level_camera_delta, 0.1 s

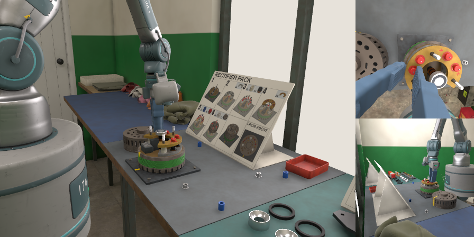R -64 283 887, 3 99 -10, 23 -10 -97, 20. Camera 399, 0 27 96, 100 0 0

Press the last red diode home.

R500511501500500500500
